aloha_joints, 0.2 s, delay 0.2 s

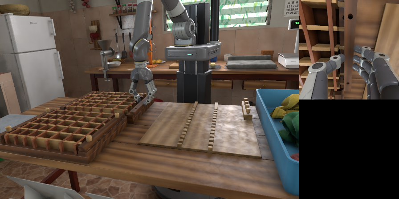R joints 7 36 3 125 -12 23 -110, 484 -34 72, -1 0 -100, -26 96 0, 21, tips 0 -24 175, 30 20 178, 0 21 178, -30 21 178. Torso joints 830. Base. Camera 1355 626 418, -78 -55 -30, -56 82 -6
[0.130, 0.627, 0.059, 2.175, -0.217, 0.406, -1.915, 0.14, 0.000, -0.024, 0.175, 0.030, 0.020, 0.178, 0.000, 0.021, 0.178, -0.030, 0.021, 0.178, 0.830, 0.000, 0.000, 0.000]

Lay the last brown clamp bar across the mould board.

[0.000, 0.616, -0.034, 2.196, -0.246, 0.372, -1.815, 0.04, 0.000, -0.013, 0.171, 0.030, 0.014, 0.176, 0.000, 0.016, 0.176, -0.030, 0.015, 0.176, 0.830, 0.000, 0.000, 0.000]
